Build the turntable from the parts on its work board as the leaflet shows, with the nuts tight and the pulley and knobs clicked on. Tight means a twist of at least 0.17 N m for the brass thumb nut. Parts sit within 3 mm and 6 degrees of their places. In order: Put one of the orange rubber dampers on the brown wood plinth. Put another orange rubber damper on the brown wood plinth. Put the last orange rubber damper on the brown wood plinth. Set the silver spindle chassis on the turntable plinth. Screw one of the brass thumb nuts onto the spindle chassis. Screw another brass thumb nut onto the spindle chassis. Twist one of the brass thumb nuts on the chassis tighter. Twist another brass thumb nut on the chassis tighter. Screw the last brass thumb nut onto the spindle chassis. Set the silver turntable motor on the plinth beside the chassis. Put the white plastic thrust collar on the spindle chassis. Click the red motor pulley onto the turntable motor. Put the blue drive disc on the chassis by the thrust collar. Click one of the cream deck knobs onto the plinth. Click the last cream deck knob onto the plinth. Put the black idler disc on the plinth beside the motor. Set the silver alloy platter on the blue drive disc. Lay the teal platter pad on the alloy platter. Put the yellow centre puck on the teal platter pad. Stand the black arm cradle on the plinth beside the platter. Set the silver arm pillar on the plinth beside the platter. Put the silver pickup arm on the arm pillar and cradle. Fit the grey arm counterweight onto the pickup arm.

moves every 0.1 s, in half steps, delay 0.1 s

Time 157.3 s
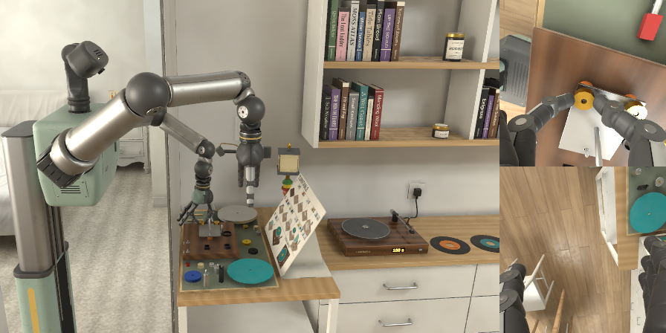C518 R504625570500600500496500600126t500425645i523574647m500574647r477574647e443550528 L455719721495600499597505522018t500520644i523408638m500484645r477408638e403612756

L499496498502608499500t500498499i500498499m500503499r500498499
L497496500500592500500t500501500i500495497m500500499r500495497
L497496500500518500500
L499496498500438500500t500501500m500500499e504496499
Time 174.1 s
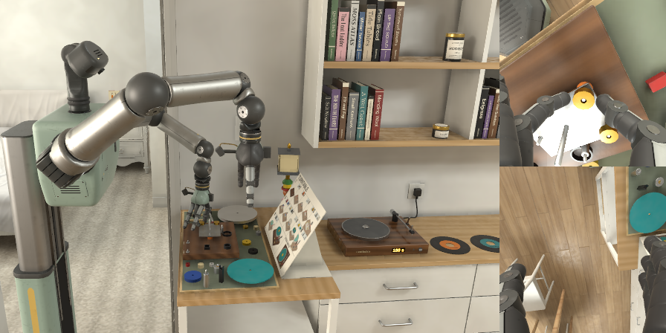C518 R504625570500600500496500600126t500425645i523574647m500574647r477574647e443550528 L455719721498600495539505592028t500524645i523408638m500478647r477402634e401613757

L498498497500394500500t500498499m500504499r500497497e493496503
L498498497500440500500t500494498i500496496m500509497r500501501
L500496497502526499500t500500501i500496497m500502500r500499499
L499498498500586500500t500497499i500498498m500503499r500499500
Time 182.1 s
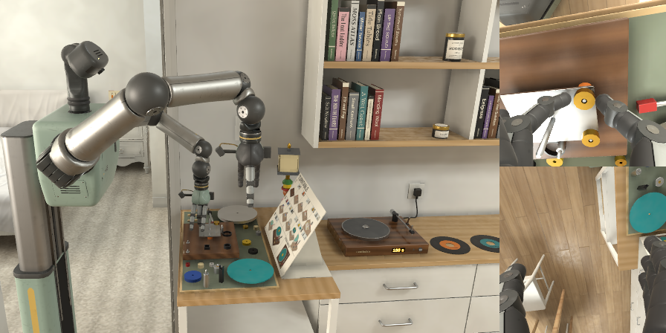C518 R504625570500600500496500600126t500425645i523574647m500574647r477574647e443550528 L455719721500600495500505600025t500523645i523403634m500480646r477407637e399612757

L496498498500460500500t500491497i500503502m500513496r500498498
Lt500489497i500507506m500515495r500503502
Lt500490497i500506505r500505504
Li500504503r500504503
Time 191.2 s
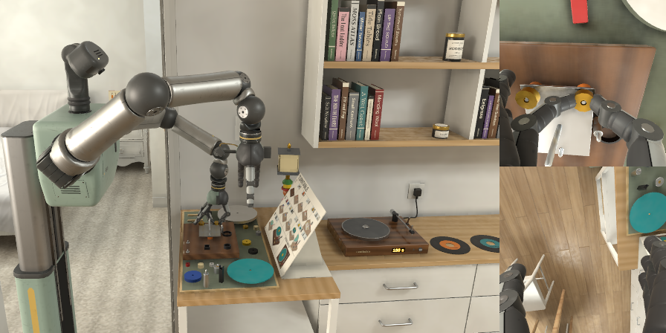C518 R504625570500600500496500600126t500425645i523574647m500574647r477574647e443550528 L471720723495600500600505501010t500516643i523421645m500488644r477411640e415613751

L499498498500554500500
L499498498500552500500
L497500500500536500500
hold
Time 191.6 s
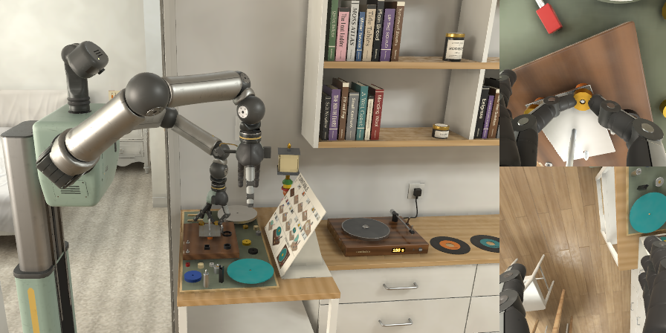C518 R504625570500600500496500600126t500425645i523574647m500574647r477574647e443550528 L471720723496600502593505463010t500515643i523422645m500487645r477411640e416613751

L497502500
hold
hold
hold
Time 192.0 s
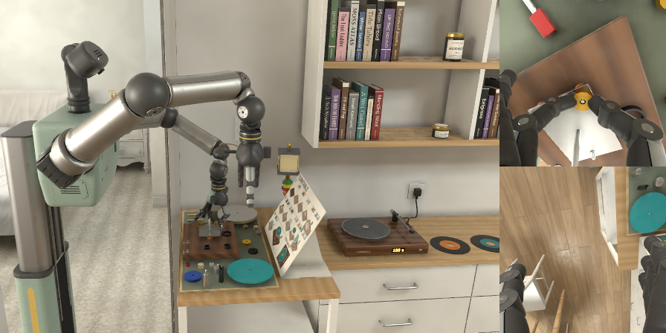C518 R504625570500600500496500600126t500425645i523574647m500574647r477574647e443550528 L471720723496600502590505457010t500515643i523422645m500487645r477411640e416613751

hold
hold
L497502500502542499500
L497500500503576500500e513488494
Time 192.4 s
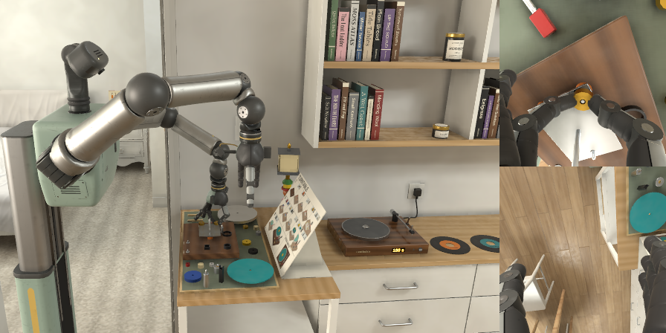C518 R504625570500600500496500600126t500425645i523574647m500574647r477574647e443550528 L471720723496600502590504457010t500515643i523422645m500487645r477411640e416613751

L497500500501558502500
hold
L497500500500504500500
hold
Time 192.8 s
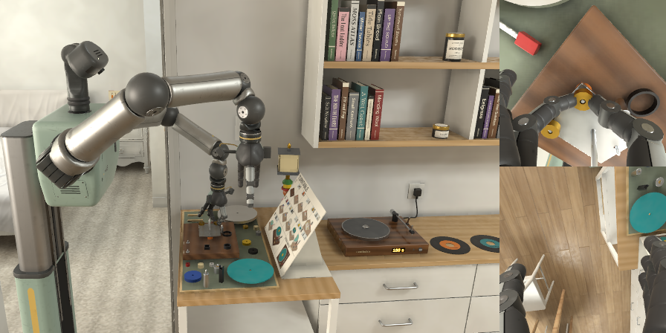C518 R504625570500600500496500600126t500425645i523574647m500574647r477574647e443550528 L471720723497600503569505428010t500515643i523422645m500487645r477411640e417611750

L497500500500508500500
L497500500500542500500
L497502500502572499500m500531482
L497502500502556499500
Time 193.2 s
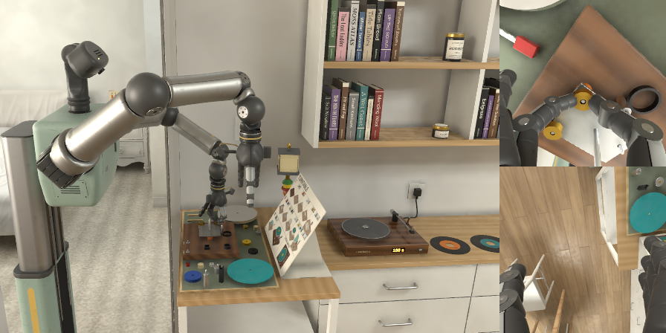C518 R504625570500600500496500600126t500425645i523574647m500574647r477574647e443550528 L471720723497600504560505420010t500515643i523422645m500487645r477411640e416611751

L497502500500522500500
L501502502
hold
Lt500481491m500528484
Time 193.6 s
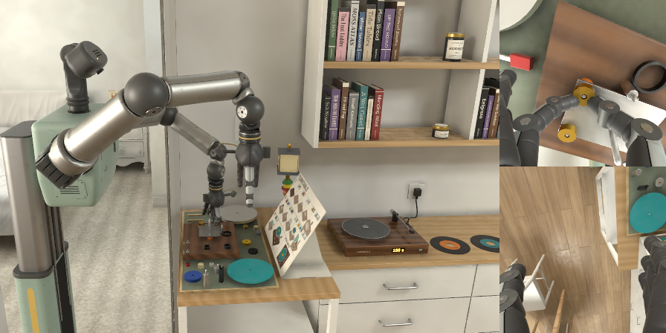C518 R504625570500600500496500600126t500425645i523574647m500574647r477574647e443550528 L469720723497600504538505407006t500514642i523422645m500490644r477411640e416610751

Lt500482492m500526485
Lt500489495m500516490
L513492500t500497499i500493496m500506496r500496497
L513492500500496497500t500511504i500486492m500489504r500492494
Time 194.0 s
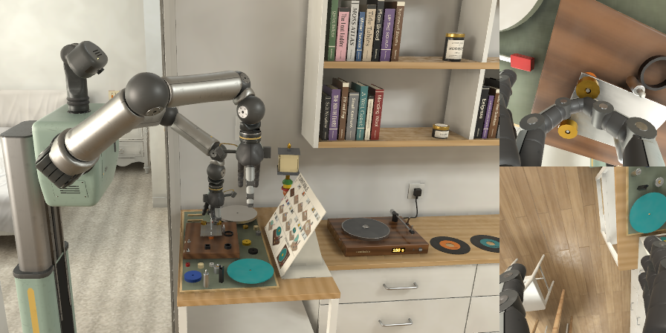C518 R504625570500600500496500600126t500425645i523574647m500574647r477574647e443550528 L469721723497600504537505407000t500506639i523422645m500500640r477411640e416611751

L510490500t500519505i500482489m500478506r500487490
L510490500500488497500t500521505i500483489m500475506r500488490
L512492496500460497500t500522505i500487491m500484504
L515494490500430497500t500522504m500494501r500496496
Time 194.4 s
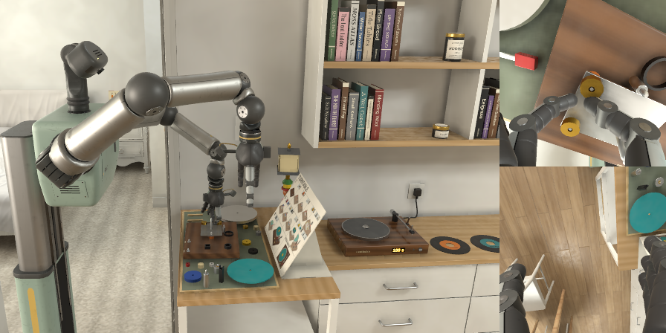C518 R504625571500600500496500600126t500425645i523574647m500574647r477574647e443550528 L468720724496600505541506409011t500512641i523404635m500482645r477402633e415610751

L518496491502414496500t500523504r500496496
L515498493500410497500t500521504r500497498
L513498494500410497500t500520504i500498498r500498498
L510500500502416499500t500514502r500496496
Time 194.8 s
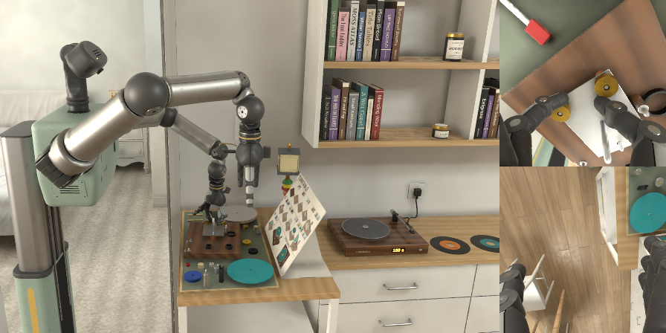C518 R504625570500600500497500600126t500425645i523574647m500574647r477574647e443550528 L469720723495600503583505444031t500525644i523399631m500476647r477401633e416612751

L502502503502442499500t500500501
L497502502500476500500t500492499r500498498
L497500500t500489499
Lt500490499e507496497
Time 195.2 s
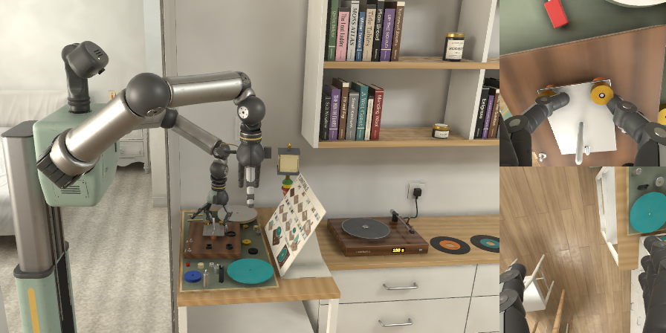C518 R504625570500600500497500600126t500425645i523574647m500574647r477574647e443550528 L471719723495600501597505478039t500535646i523399631m500478646r477398629e415613751

hold
Lm500498501
Lt500494499
L495504509
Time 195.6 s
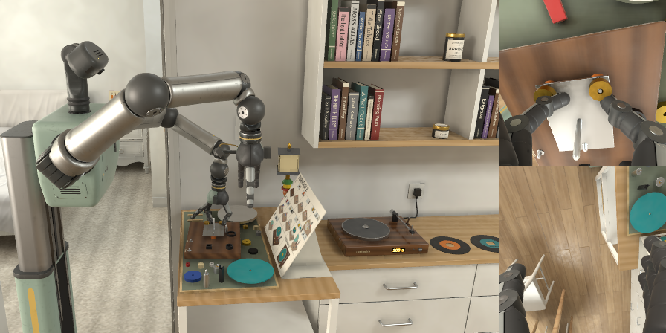C518 R504625570500600500497500600126t500425645i523574647m500574647r477574647e443550528 L471719722496600500598504479033t500529646i523399631m500478646r477398629e416612750

hold
hold
Lt500499500
Lt500501500
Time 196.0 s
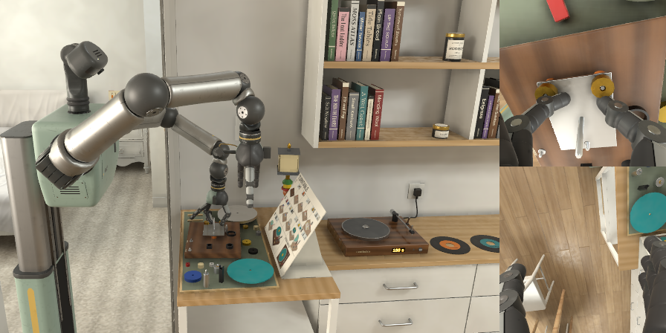C518 R504625570500600500497500600126t500425645i523574647m500574647r477574647e443550528 L470719721495600500598505479028t500525645i523399631m500479646r477398629e416613750

L500498510t500501500
L502492506
L503484500
L501478502m500497501
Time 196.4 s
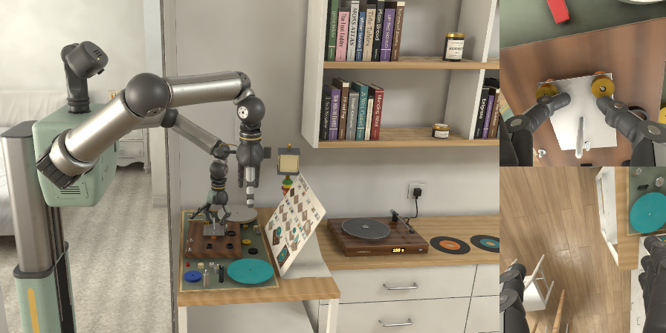C518 R504625570500600500496500600126t500425645i523574647m500574647r477574647e443550528 L470719722495600501598505480028t500525645i523399631m500479646r477398629e416612750

L500476503m500499500
L498478501
L499482498
hold
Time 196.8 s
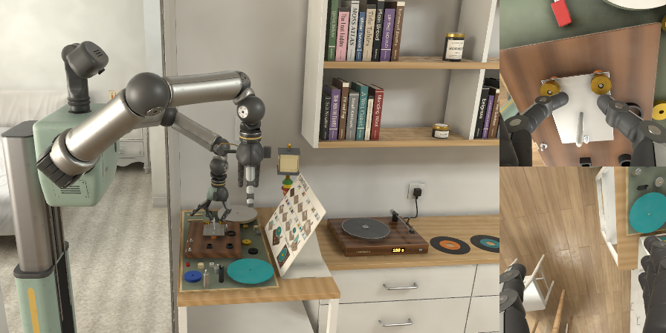C518 R504625571500600500496500600126t500425645i523574647m500574647r477574647e443550528 L471715723495600501598505481031t500526645i523399631m500476647r477398629e415611751

hold
hold
hold
L511498504500486500500
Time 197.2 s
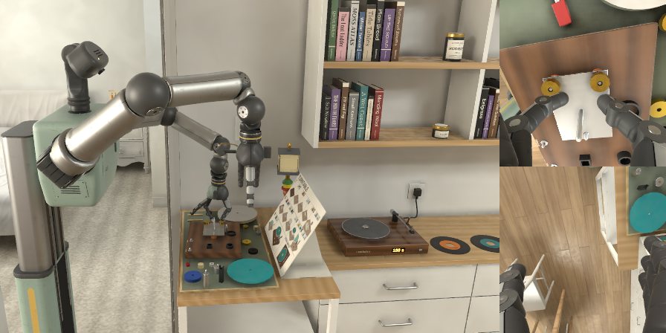C518 R504625570500600500496500600126t500425645i523574647m500574647r477574647e443550528 L471714722495600501598505481031t500526645i523399631m500476647r477398629e415611751

L522498508500472500500
L523500510500472500500
L519504508500478500500
L508510504502488499500
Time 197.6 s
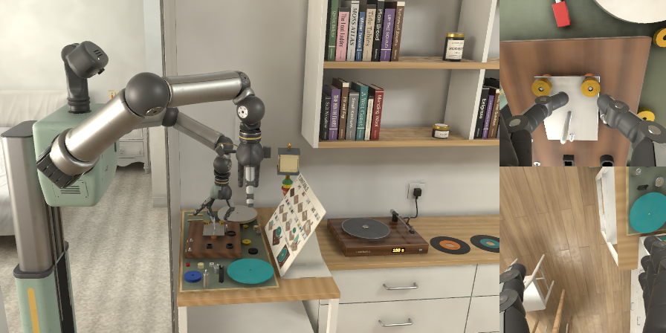C518 R504625570500600500496500600126t500425645i523574647m500574647r477574647e443550528 L475714724495600500600505495031t500526645i523399631m500476647r477398629e417611750

L500518500502496499500
L497522500
L499520498
hold
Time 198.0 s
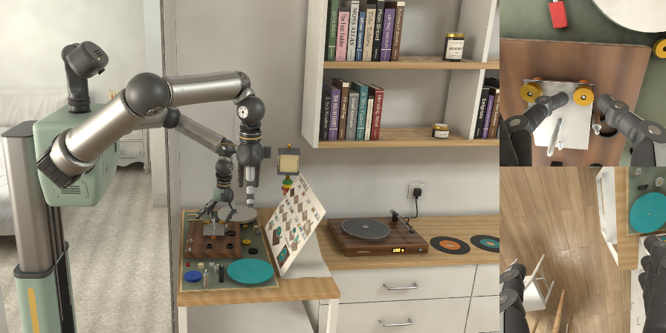C518 R504625570500600500496500600126t500425645i523574647m500574647r477574647e443550528 L476718725495600500600505501031t500526645i523399631m500476647r477398629e418613749

L499502498
hold
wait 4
Lt500498500i500498498m500502500
L497498500500502500500t500496499i500499499m500506498r500501501
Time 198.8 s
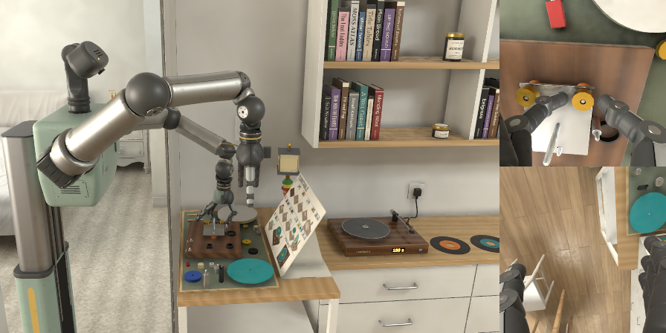C518 R504625570500600500496500600126t500425645i523574647m500574647r477574647e443550528 L476720725495600500600505501031t500526645i523399631m500476647r477398629e419614749

Lt500499500i500498498m500501500r500499500
L496500498t500496500m500503500
Lt500494498i500499499m500509498r500502501
Lt500484494i500501501m500523491r500504504
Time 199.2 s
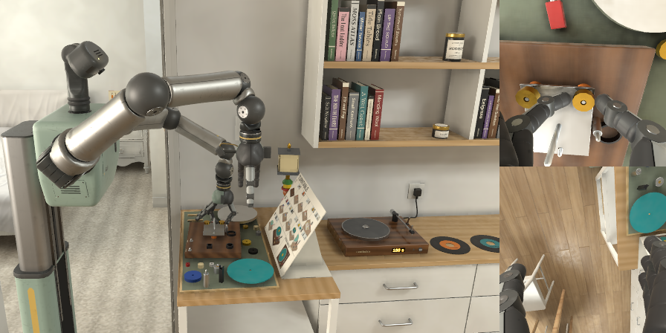C518 R504625570500600500496500600126t500425645i523574647m500574647r477574647e443550528 L476720725495600500600505500025t500523645i523400631m500480646r477397629e419614749

L499498498t500476490i500504504m500534483r500506505
Lt500481493i500507506m500526488r500507505
Lt500479491i500508506m500529485r500507505
L499498498t500479490i500507505m500531483r500507505
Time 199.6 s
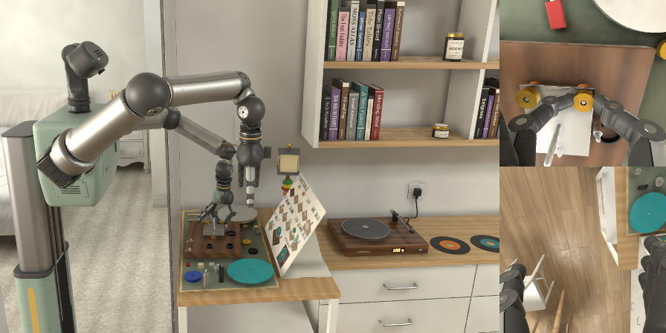C518 R504625570500600500496500600126t500425645i523574647m500574647r477574647e443550528 L476720725495600500600505500017t500519644i523405636m500484645r477406636e419614749

Li500505504r500507504
Lt500478490i500504503m500532483r500507504
hold
Lt500479491i500501500r500506503
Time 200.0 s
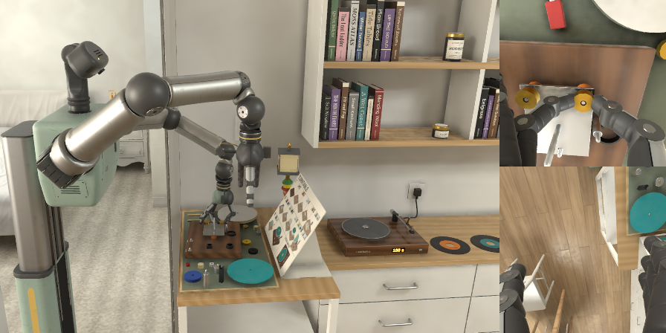C518 R504625570500600500496500600126t500425645i523574647m500574647r477574647e443550528 L476720725495600500600505500013t500517643i523411640m500486644r477414641e419614749

L499498498500504500500
L500498497500526500500r500506503
L499500496500544500500
L499500496500534500500
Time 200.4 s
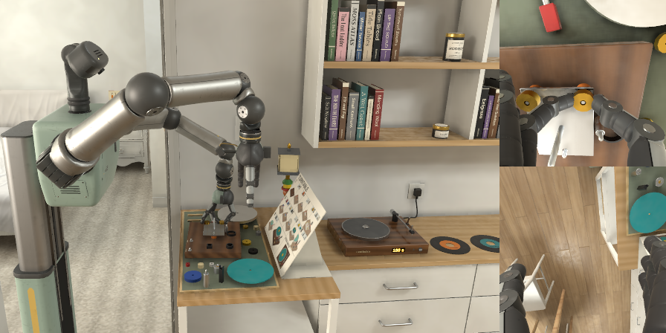C518 R504625570500600500496500600126t500425645i523574647m500574647r477574647e443550528 L476720725495600501599505488015t500518644i523416643m500485645r477420644e419614749

hold
Lm500534481r500502501
hold
Lt500483493i500496497m500527487r500501500
Lt500494498i500498499m500510497
Lt500501500i500499500m500500501r500499500
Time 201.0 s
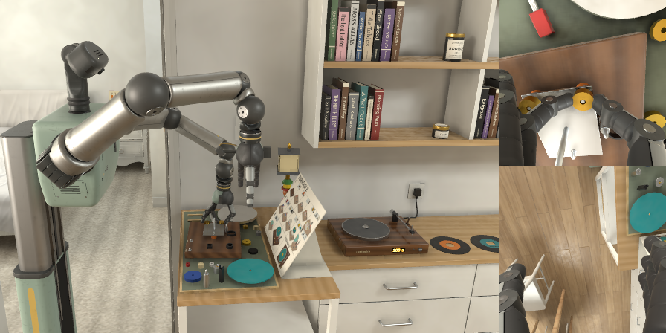C518 R504625570500600500496500600126t500425645i523574647m500574647r477574647e443550528 L476720725495600501598505479017t500518644i523417643m500484646r477421645e420613748

L499500498m500498501r500499500
Lt500504501i500496498m500496501r500496498
Lt500504501i500494496m500496500r500493496
Lt500504501i500491494m500496500r500488493
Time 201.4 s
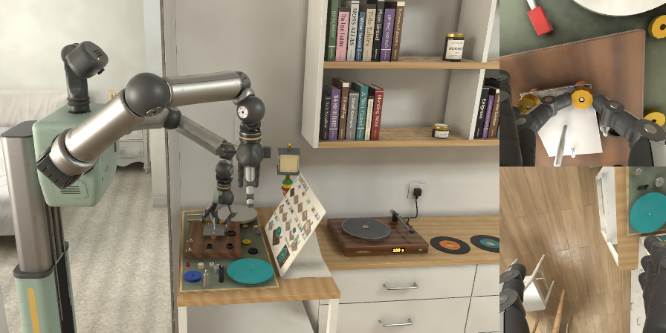C518 R504625570500600500497500600126t500425645i523574647m500574647r477574647e443550528 L476720724495600501597505478021t500520644i523415643m500482647r477419644e420613748

Li500494496m500496500r500488492
Lt500503500i500489492r500489493
Li500491493r500492494
Li500492494r500494495
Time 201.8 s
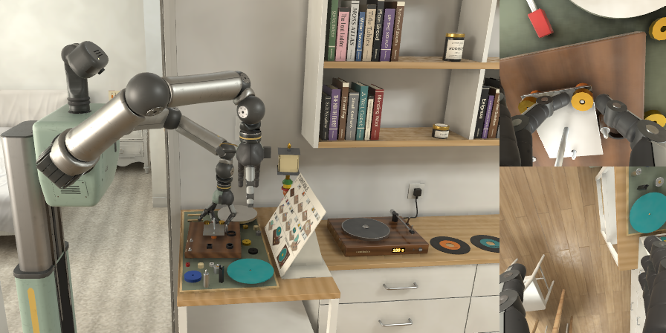C518 R504625570500600500496500600126t500425645i523574647m500574647r477574647e443550528 L476720725495600501597505478028t500523645i523407637m500478646r477406636e420613748

Lr500497497
Li500496497
Lr500496497
hold
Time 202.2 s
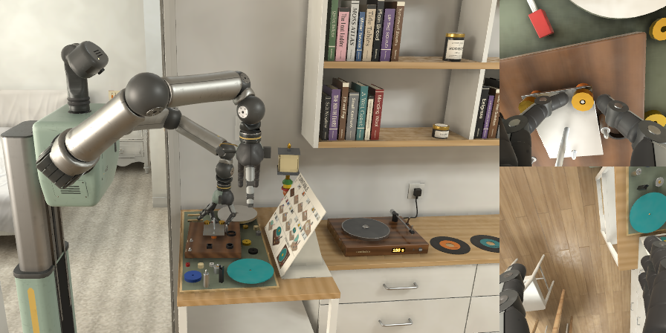C518 R504625570500600500496500600126t500425645i523574647m500574647r477574647e443550528 L476720725495600501597505478030t500525645i523400631m500476646r477404635e420613748

Li500499499r500496497
Li500498498r500496496
L495488497r500497497
L489468496i500497497
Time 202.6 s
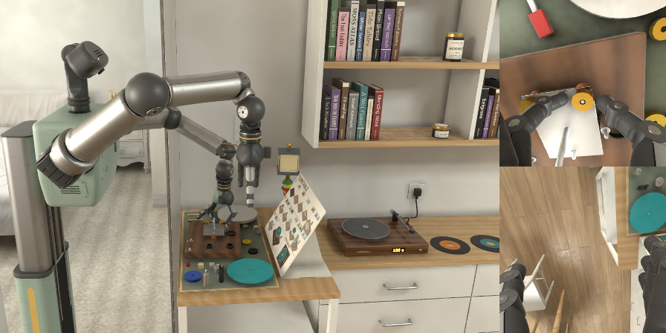C518 R504625570500600500496500600126t500425645i523574647m500574647r477574647e443550528 L476720725495600501597505478031t500525645i523400631m500476646r477400632e420613748

L476458496502484499500
L458464495500458500500r500499499
L445476495500440500500i500496496e461488521
L438490496500432500500
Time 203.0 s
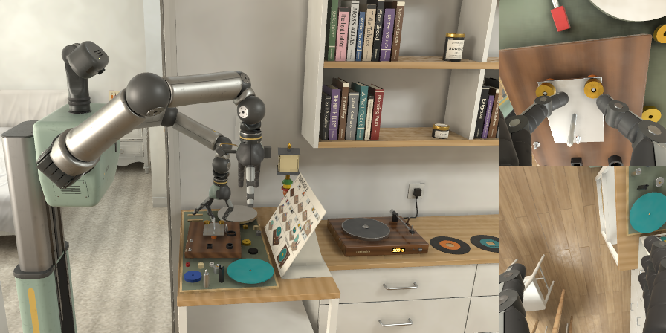C518 R504625570500600500496500600126t500425645i523574647m500574647r477574647e443550528 L472713724495600501600505492030t500525645i523400632m500476646r477398629e414611752

L449504497500442500500
L463516499498462501500
L478520497498480501500
L490520497
